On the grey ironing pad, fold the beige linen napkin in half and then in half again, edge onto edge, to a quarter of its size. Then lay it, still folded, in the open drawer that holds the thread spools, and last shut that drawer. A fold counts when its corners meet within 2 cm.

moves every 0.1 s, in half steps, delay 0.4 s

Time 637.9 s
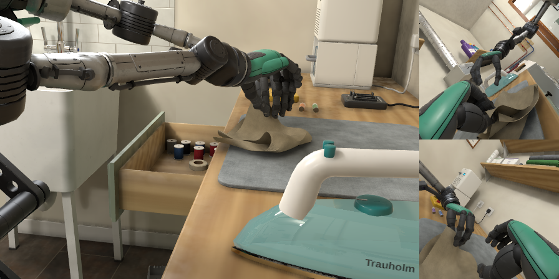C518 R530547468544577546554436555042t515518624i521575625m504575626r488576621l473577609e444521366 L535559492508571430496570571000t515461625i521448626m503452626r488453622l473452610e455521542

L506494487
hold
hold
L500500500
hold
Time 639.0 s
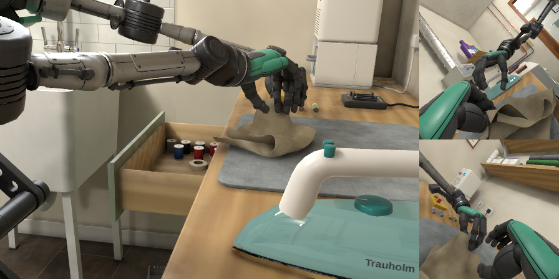C518 R530547468544577546554436555042t515518624i521575625m504575626r488576621l473577609e444521366 L539555484507571430497570571000t515461625i521448626m503452626r488453622l473452610e459520535

R472544517
R485544518
R491540516
R496532512
R498526507
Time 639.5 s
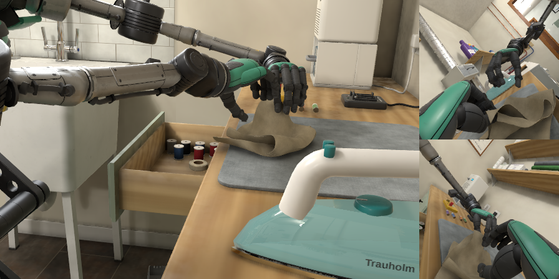C518 R519553468540577549550436559040t515519624i521574625m504574625r488575621l472576609e440525361 L539555484507571430497570571000t515461625i521448626m503452626r488453622l473452610e459520535

R499514503
hold
hold
hold
R504500505
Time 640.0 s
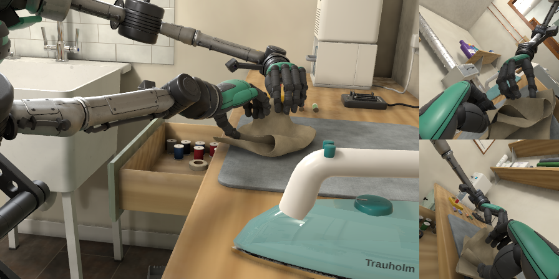C518 R517562472540577549550436559040t515519624i521574625m504574625r488575621l472576609e438533365 L539555485507571430497570571000t515461625i521448626m503452626r488453622l473452610e459520535

R508502510
R506506511
R504510505
R501508502
hold
hold
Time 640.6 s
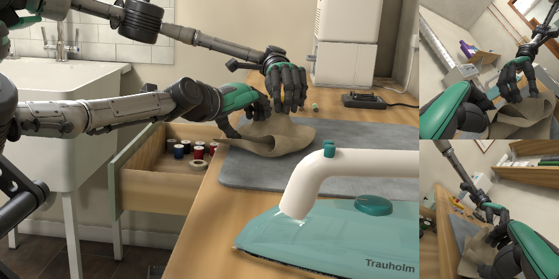C518 R518563473540577549550436559040t515519624i521574625m504574625r488575621l472576609e438534366 L539555484507571430497570571000t515461625i521448626m503452626r488453622l473452610e459520535

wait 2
R499500498
R499502498
R500504500
hold
R498504501
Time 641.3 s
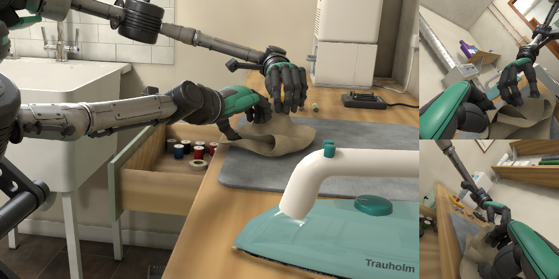C518 R518565474540577549550436559039t515520624i521574625m504574625r488575621l472576609e438535367 L539555485507571430497570571000t515461625i521448626m503452626r488453622l473452610e459520535

hold
R500504500
R502504499
R500504500
hold
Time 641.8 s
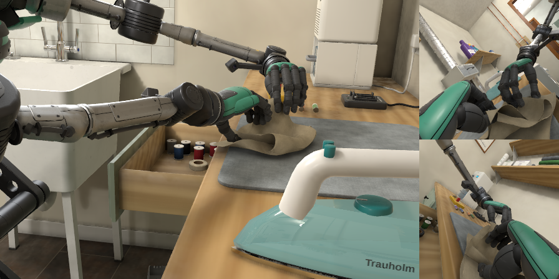C518 R518565474540577549550436559039t515520624i521574625m504574625r488575621l472576609e438535367 L539555484507571430497570571000t515461625i521448626m503452626r488453622l473452610e459520535

Rt500498500
hold
Rt500497500
R499502498
R498502494
R496502491t500497501
R494502489t500496501
R494502489
R494500489
R496500491t500494501
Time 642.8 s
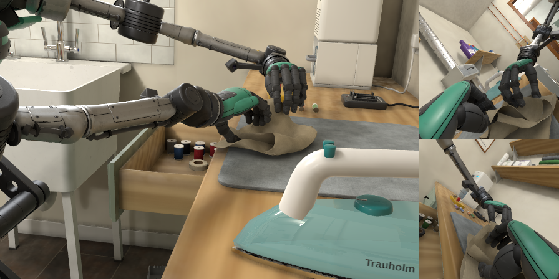C518 R518566473540577549550437559038t515521624i521574625m504574625r488575621l472576609e438535367 L539555485507571430497570571000t515461625i521448626m503452626r488453622l473452610e459520535

Rt500493500
R499502498
Rt499493500
hold
Rt499493501
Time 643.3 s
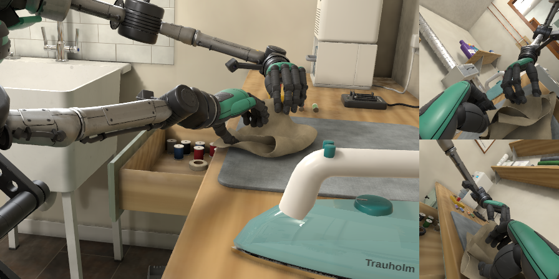C518 R516566471540577549550436559037t515522624i521574625m504574625r488575621l472576609e436535364 L539555485507571430497571571000t515461625i521448626m503452626r488453622l473452610e459520535

R499494498
R500482496t499492501
R498464490
R494448483t501500500
R492442478t501505500
R491442476
R492448479
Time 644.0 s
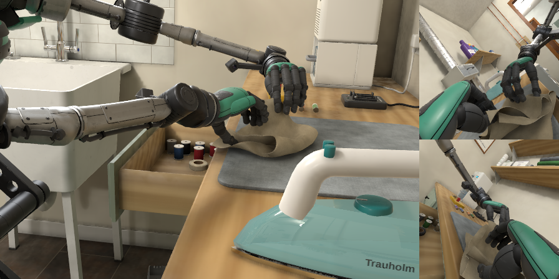C518 R516565470540577549550436559043t514516625i521574625m504574625r488575621l472576609e437535364 L539555485507571430497570571000t515461625i521448626m503452626r488453622l473452610e459520535

R494456483
R497470486
R498484494
R499496498
hold
